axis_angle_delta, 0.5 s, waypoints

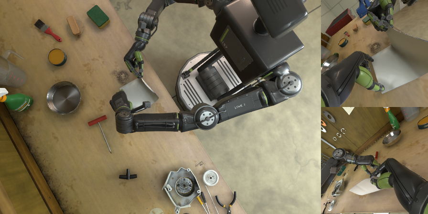R 470 -135 98, 21 94 -26, 96 -25 -13, 0, tips 13 40 124, 20 50 125, 7 45 63, -10 43 55, -22 42 51. L 569 -82 13, -14 1 -99, 3 100 1, 59, tips 15 3 125, 14 -98 125, 6 -44 73, -10 -40 64, -21 -39 58. Camera 534 141 1072, -7 -11 -99, -85 53 0

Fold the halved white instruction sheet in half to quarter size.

right position: 5.6 -0.5 -1.5; rotation: 0.14 0.98 -0.16 34.6; thumb: 0.4 1.4 -0.5; index: 0.0 -1.3 -0.6; middle: 0.0 0.0 0.1; ring: 0.0 0.0 0.0; little: 0.1 -0.1 0.1
left position: -0.5 0.0 -0.4; rotation: 0.63 0.76 -0.17 0.9; gripper: 5.8; thumb: 0.0 0.0 0.0; index: 0.1 0.2 0.0; middle: 0.0 0.0 0.1; ring: 0.0 0.0 0.0; little: 0.0 0.0 0.1
